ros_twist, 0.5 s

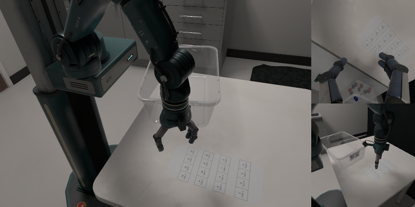R 424 -172 893, 0 1 -100, 74 68 0, 69, tips 0 -43 122, 10 40 123, -10 40 123. Camera 556 -565 1366, -33 71 -63, 93 37 -7

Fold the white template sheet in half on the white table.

twist: {linear: {x: 0.169, y: 0.085, z: -0.111}, angular: {x: -0.01, y: 0.00, z: -1.07}}
gripper: {position: 0.048}
thumb: {thumb_x: 0.000, thumb_y: 0.019, thumb_z: -0.002}
index: {index_x: 0.000, index_y: -0.028, index_z: -0.002}
middle: {middle_x: 0.000, middle_y: -0.028, middle_z: -0.002}
